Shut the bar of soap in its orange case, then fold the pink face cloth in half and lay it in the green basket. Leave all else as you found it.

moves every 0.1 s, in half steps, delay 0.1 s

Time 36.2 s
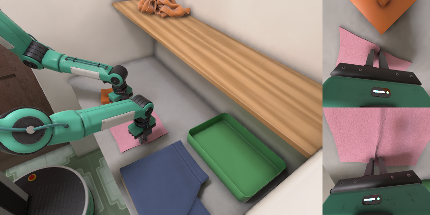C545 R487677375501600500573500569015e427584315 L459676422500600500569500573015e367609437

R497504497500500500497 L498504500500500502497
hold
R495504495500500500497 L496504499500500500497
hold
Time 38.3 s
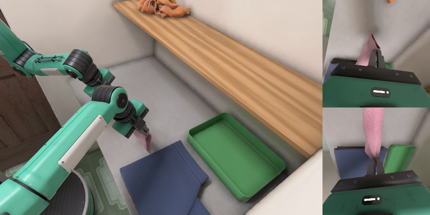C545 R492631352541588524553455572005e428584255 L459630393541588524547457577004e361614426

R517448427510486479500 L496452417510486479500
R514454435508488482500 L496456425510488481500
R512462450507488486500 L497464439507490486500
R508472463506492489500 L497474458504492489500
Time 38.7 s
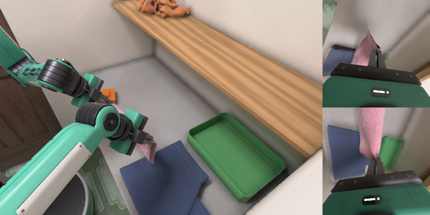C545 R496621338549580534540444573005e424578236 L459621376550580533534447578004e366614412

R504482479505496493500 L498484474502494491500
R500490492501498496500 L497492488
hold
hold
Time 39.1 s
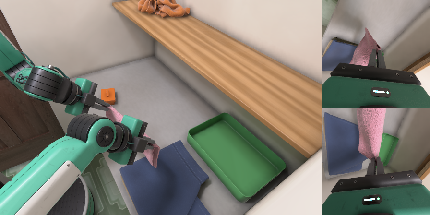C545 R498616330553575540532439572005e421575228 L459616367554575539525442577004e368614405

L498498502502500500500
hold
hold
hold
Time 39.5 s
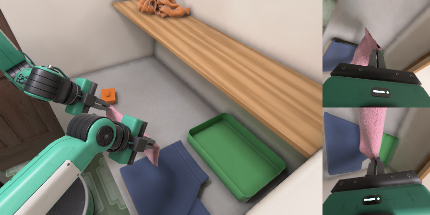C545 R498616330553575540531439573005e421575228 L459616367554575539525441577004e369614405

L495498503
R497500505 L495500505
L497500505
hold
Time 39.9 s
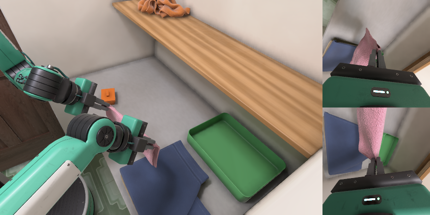C545 R498616330553575540531439573005e421575229 L458616367554575539525441577004e368614406

hold
hold
hold
hold
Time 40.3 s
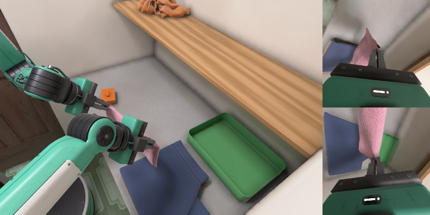C545 R498616331553575540531439573005e421575229 L458616368554575539525441577004e368614406

hold
hold
hold
Re495512505
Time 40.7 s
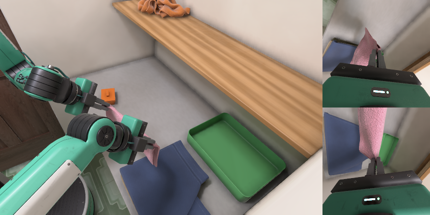C545 R498616331553575540531439573005e421575229 L458616368554575539525441577004e368614406

Re481534514
Re469552525
Re463560535
Re462562539
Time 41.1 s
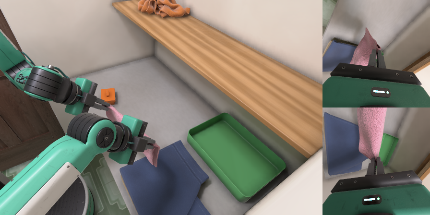C545 R498616331553575540531439573005e417581231 L459616368554575539525441577004e368614406

Re461562545
R498498502e462560551
Re461556558
R497498503e465548555
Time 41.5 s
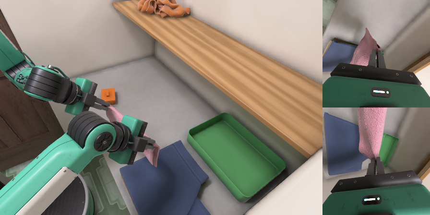C545 R498616331553575541531439573005e408595241 L458616368554575539525441577004e368614406

Re481526533
hold
R498498500
hold
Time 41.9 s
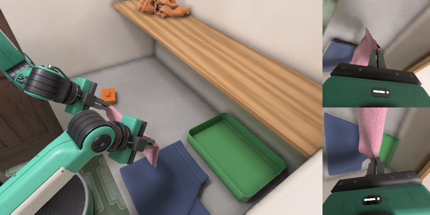C545 R498616331553575540531439573005e403601248 L458616368554575539525441577004e368614406

hold
L497498503
hold
R498504502e502508502 L497506503e502508500
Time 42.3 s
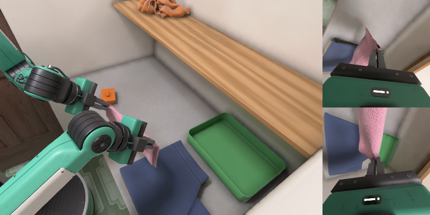C545 R498616331553575540531439573005e403601248 L458616368554575539525441577004e368614406

R498520500e502522502 L498520502e502522500
R498536500e500536502 L498536502e500536500
R498546500e500542502 L498546500e500540500
R498548502e500542502 L498548500e498542502
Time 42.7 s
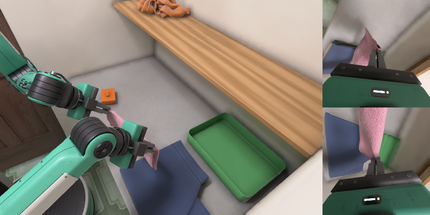C545 R498622331553575540531439573005e403606248 L458622368554575539525441577004e368618406

R498542502e500540502 L498542502e500540502
R496530501e504538501 L497532503e504538499
R496514501e506528501 L496514501e506528499
Re504512501
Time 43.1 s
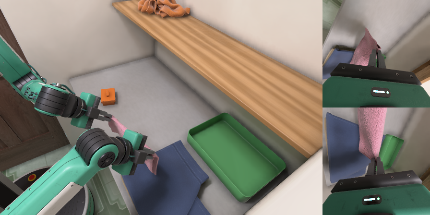C545 R498631331553575540531439573005e403615248 L458631368554575539525441577004e368627406

hold
hold
hold
hold
hold
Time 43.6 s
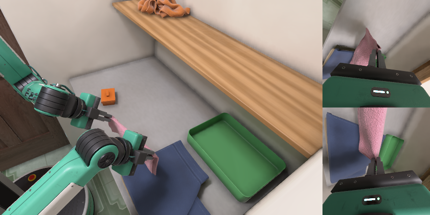C545 R498631331553575540531439573005e403616248 L458631368554575539525441577004e368629406

B501500499
B507502497
B517506493
B527510488
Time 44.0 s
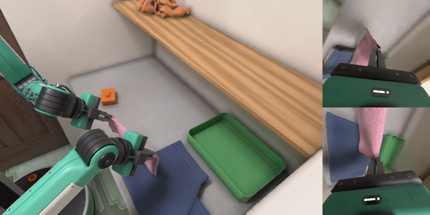C545 R498631330554574540531438572005e404616248 L459631367554575539526441577004e370629406

B536513484
B543515481
B550516478
B554517476
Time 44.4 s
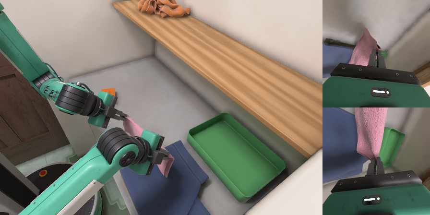C545 R510631331555575538534439571005e414616253 L472631369555575537529441576004e387629412

B557519475
B558520474
B558519474
B555518476
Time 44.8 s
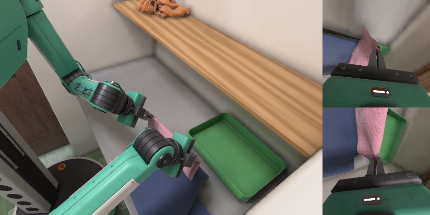C545 R534631328558575533540439568005e430616258 L500631370558575532535441573004e415629419

B551517478
B545515480
B537513483
B528510488
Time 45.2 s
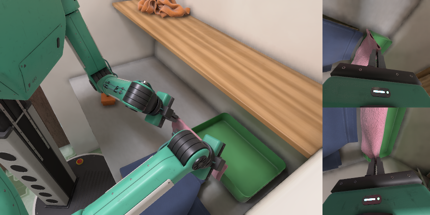C545 R554631325560575529545439565005e445616262 L523631369560575528540441571004e441629424

L494496501 B520507492
B510503496
hold
hold
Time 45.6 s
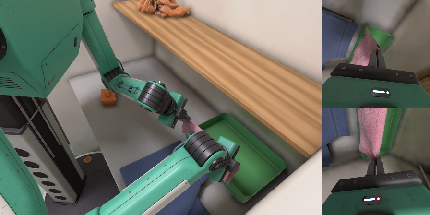C545 R561631324561575527546439564005e451616264 L531631369561575527542441570004e452629426

hold
hold
hold
hold
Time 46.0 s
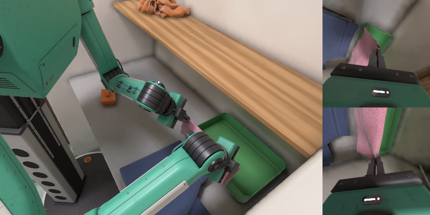C545 R561631323561574527546439564005e451616264 L531631369561575527541441570004e452629426

hold
hold
hold
hold
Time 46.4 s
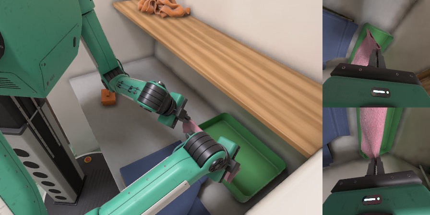C545 R561631324561574527546439564005e451616264 L531631369561575527541441570004e452629426

hold
hold
hold
hold
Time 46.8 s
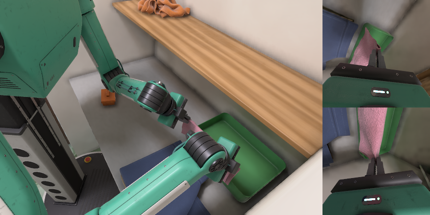C545 R561631324561575527546439564005e451616264 L531631369561575527542441570004e452629426

hold
hold
hold
hold
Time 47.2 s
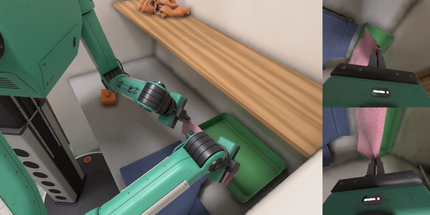C545 R561631324561574527546439564005e451616264 L531631369561575527542441570004e452629426

hold
hold
hold
hold
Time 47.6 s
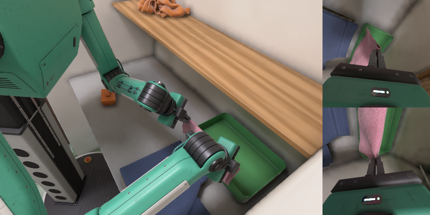C545 R561631324561574527546439564005e451616264 L531631369561575527542441570004e452629426

hold
hold
hold
hold
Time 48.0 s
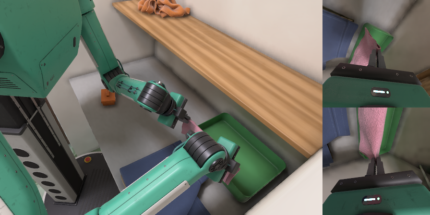C545 R561631324561574527546439564005e451616264 L531631369561575527542441570004e452629426

hold
hold
hold
hold
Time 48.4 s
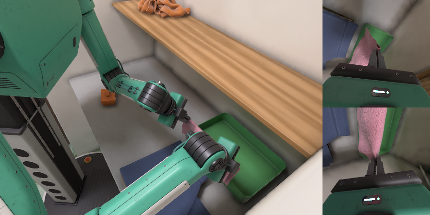C545 R561631324561574527546439564005e451616264 L531631369561575527542441570004e452629426

hold
hold
hold
hold
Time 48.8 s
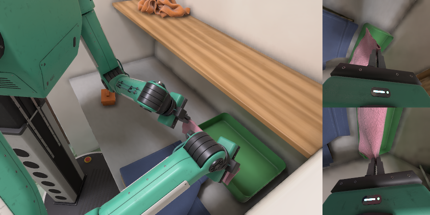C545 R561631324561574527546439564005e451616264 L531631369561575527542441570004e452629426

R519518504502502502500 L521518504498504498500
R540538505504502501500 L544538507494508499500
R551548509504502501500 L556546512492510500500
R552548513504504501500 L556548514491510498500
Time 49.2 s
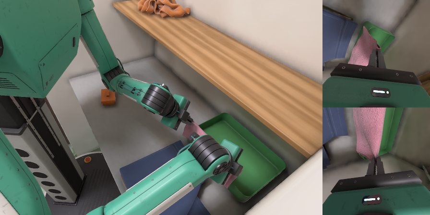C545 R566635324560574528547438563005e453616266 L536635369562575524543442570004e453629427

R549548518e534502542 L553548519
R548546524e537500547 L550548524
R549544528500500500500e539498549 L550546530
R550544532 L550546534
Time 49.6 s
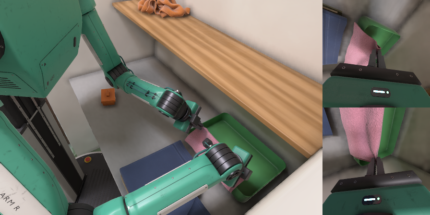C545 R578647328560574529549437560005e460616274 L549646373563575519545444570004e455628432

R549544534 L550546534
R549542534 L550544534
R550538532 L550538534
R552534534 L553538535
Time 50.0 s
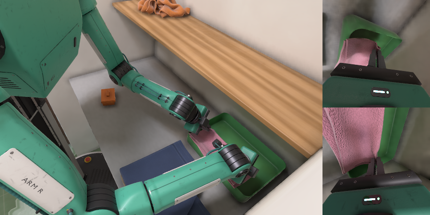C545 R589657335560575529549437560005e469614284 L561657380563575518545445570004e459626435

R553532535 L555534537
R555530537 L555530537
R553526537 L553528535
R548522532 L550524532
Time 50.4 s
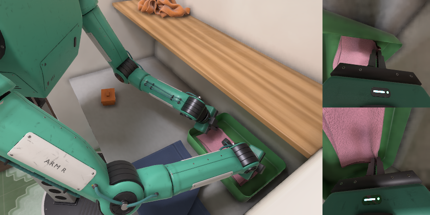C545 R602665342560574529549437560005e482608297 L573665388563575518545445570004e465624437

R534516525 L536518525
R522508516 L522510518
R508502507 L510502510
hold
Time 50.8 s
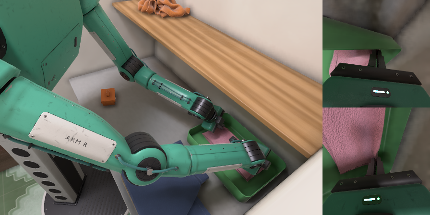C545 R611670348560574529549437560005e492597310 L582670393563575518545445570004e470621437

L498498498
R496496499
hold
hold
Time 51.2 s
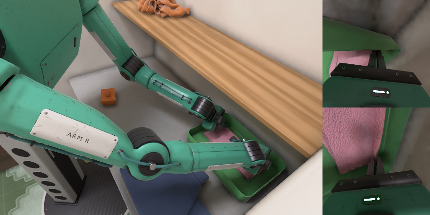C545 R611670348560574529549437560005e493596311 L583670394564575518545445570004e471621437

hold
hold
R493494497
R493492497 L500498498
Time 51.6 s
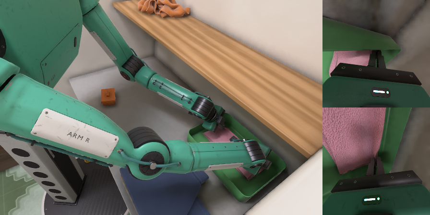C545 R611670348560574529549437560005e493596311 L583670394564575518545445570004e471621437

hold
L498496498
hold
hold
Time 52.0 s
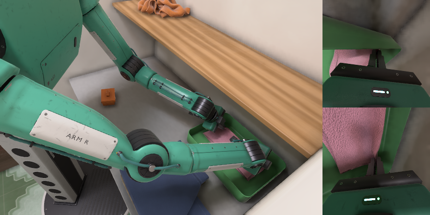C545 R611670348560574529549437560005e493597310 L583670393564575518545445570004e471621437

R496496499500500500517 L498498500500500500518
hold
hold
R494496501
hold
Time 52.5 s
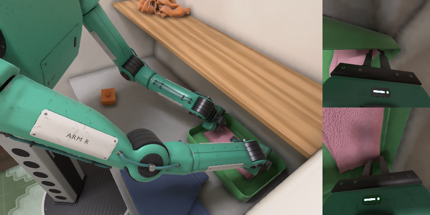C545 R611670348560575529549437560022e493596310 L583670393563575518545445570022e471621437

hold
R496496499
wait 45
R489486494 L490490494
R472468484e466538458 L474472483
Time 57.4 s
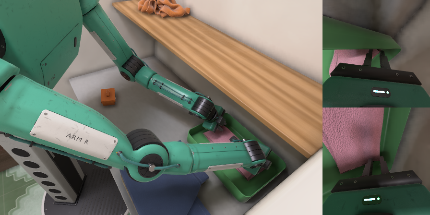C545 R611670348560575529549437560022e493596310 L583670393563575518545445570022e471621437

R455452473e449552437 L455452473
R443442465e443548429 L444440467e482510504
R434440461e441542427 L436442461
R429448458e442534431 L433450457
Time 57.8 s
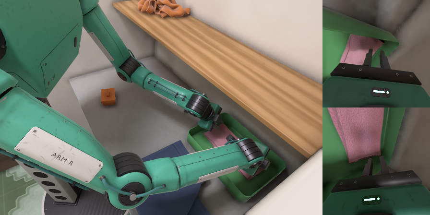C545 R604663344560575529549437561022e482607297 L576663389563575518546445570022e467623438

R427460455e440528433 L427460455
R424470453e438524434 L422468454
R420474452e437520436 L420476452
R422476454e438516440 L424478453
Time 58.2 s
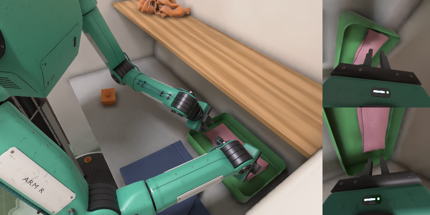C545 R587652333560575529549437561022e468614281 L559652378563575518546445570022e460626435

R429478458e443510447 L429478456
R441484466e451504455 L439482464
R453486473e464500465 L455486473
R467490481e474500475 L467490481
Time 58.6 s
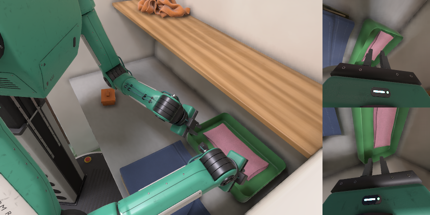C545 R573648324560574529549437561022e454617269 L545648370564575518545445570022e453629431

R479494490 L479492490
R491496498
hold
L498500502
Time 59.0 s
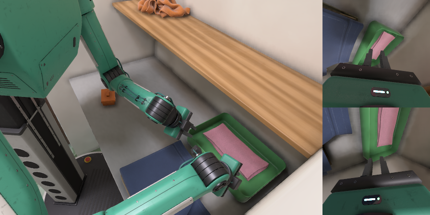C545 R567646320560574529549437560022e450617265 L539646366563575518545445570022e451629429

hold
hold
hold
R498500502
R501500504
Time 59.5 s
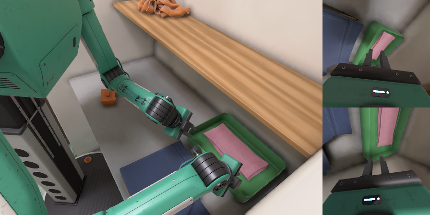C545 R567646320560575529549437560022e450617265 L539646366563575518545445570022e451629429

hold
hold
hold
hold
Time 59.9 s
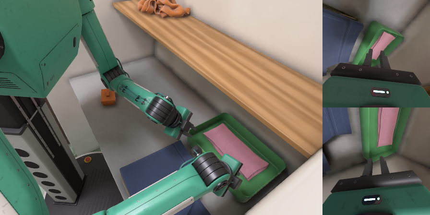C545 R567646320560575529549437561022e451617265 L539646366563575518545445570022e451629429

hold
hold
hold
hold
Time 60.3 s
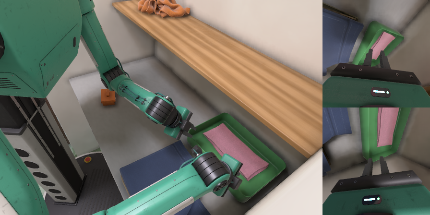C545 R567646320560575529549437560022e451617265 L539646366563575518545445570022e451629429

hold
hold
hold
hold
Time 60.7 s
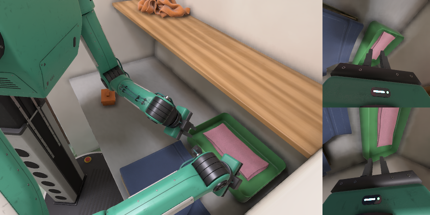C545 R567646320560575529549437560022e451617265 L539646366563575518545445570022e451629429

done
